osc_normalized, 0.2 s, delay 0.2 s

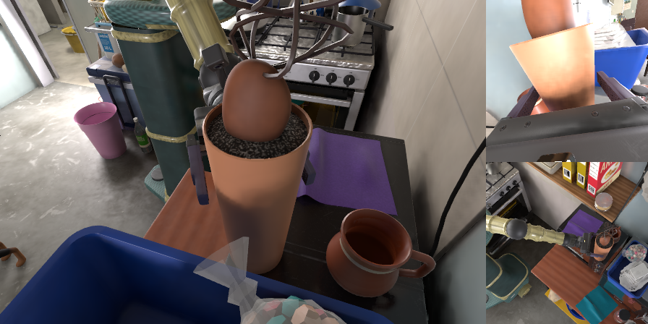R 469 -674 1179, 51 -86 -8, -86 -51 0, 110. Camera 526 -869 1409, -25 67 -70, 95 32 -3

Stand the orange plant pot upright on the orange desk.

[0.008, -0.011, -0.002, 0.000, 0.000, 0.000, -1.00]
